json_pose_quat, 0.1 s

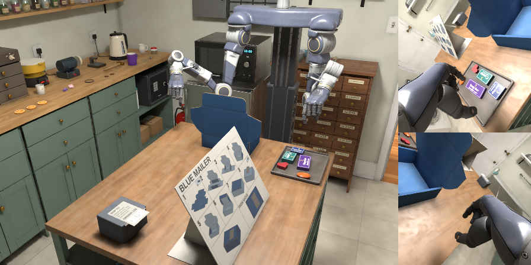R 421 -376 1049, 15 9 -99, 84 51 17, 22, tips 15 21 125, 15 73 125, 6 43 74, -10 40 66, -21 39 60. L 367 254 1054, 12 7 -99, -91 40 -9, 46, tips 15 -5 125, 15 -88 125, 6 -44 74, -10 -40 66, -21 -39 60. Base. Camera 1801 470 1685, -79 -42 -45, -47 88 -2
{"right": {"position": [0.421, -0.376, 1.049], "rotation": [0.043, 0.490, 0.867, 0.074], "gripper": 0.022, "thumb": [0.015, 0.021, 0.125], "index": [0.015, 0.073, 0.125], "middle": [0.006, 0.043, 0.074], "ring": [-0.010, 0.040, 0.066], "little": [-0.021, 0.039, 0.060]}, "left": {"position": [0.367, 0.254, 1.054], "rotation": [0.071, -0.548, 0.834, -0.005], "gripper": 0.046, "thumb": [0.015, -0.005, 0.125], "index": [0.015, -0.088, 0.125], "middle": [0.006, -0.044, 0.074], "ring": [-0.010, -0.040, 0.066], "little": [-0.021, -0.039, 0.060]}, "base": [0.000, 0.000, 0.000]}

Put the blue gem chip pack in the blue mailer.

{"right": {"little": [-0.022, 0.040, 0.059]}, "left": {"position": [0.366, 0.250, 1.045], "rotation": [0.096, -0.480, 0.872, -0.005], "gripper": 0.045, "thumb": [0.015, -0.005, 0.124]}}
